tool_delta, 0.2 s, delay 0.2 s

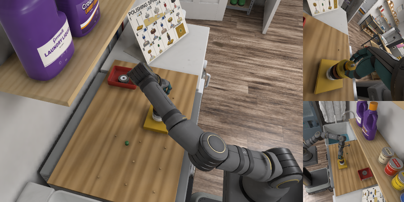R 53 720 635, -1 100 0, 78 1 62, 31, tips 12 17 104, 20 61 105, 5 61 105. Base. Camera 902, 2 76 64, 100 -3 0

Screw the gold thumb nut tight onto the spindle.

R498501500500499385512t500495500i500505500m500506500 B500500500
